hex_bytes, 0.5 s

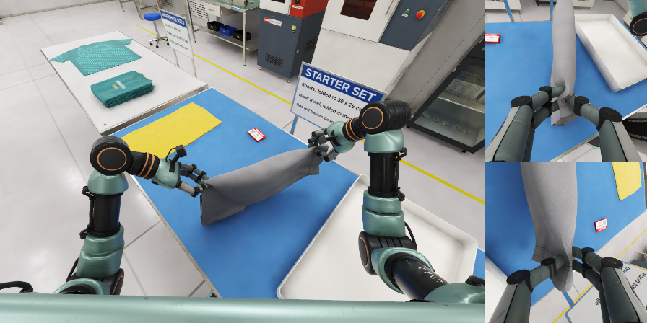R 248 459 419, -26 88 40, -31 -47 83, 6, tips 0 -10 143, 12 12 146, -12 13 146. L -112 456 277, 68 72 13, 34 -15 -93, 0, tips 0 7 143, 12 -9 145, -12 -9 145. Base. Head 1 51. Camera 714, 0 78 62, 100 0 0

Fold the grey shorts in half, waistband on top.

81880E95C86178A7CAFFF80080080080080080080080080071C75D8B3897762839FFF800800800800800800800800800800800800800800
